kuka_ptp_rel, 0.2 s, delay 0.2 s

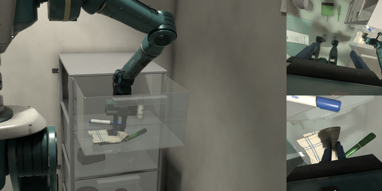R joints 32 66 -74 80 -104 47 17, 348 -439 15, 1 7 -100, -5 -100 -7, 16. L joints 116 5 -93 96 -64 87 -90, 346 -65 467, 0 0 -100, 0 -100 0, 110. Torso joints 435. Camera -919 -105 564, 91 -30 -29, -31 -95 4

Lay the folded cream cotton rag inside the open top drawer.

R: PTP_REL {A1 0.03, A2 -0.24, A3 0.00, A4 -0.22, A5 -0.08, A6 -0.02, A7 0.02}
R: GRIP(4.1)
L: PTP_REL {A1 -0.02, A2 -0.02, A3 -0.02, A4 -0.07, A5 0.00, A6 0.01, A7 -0.04}
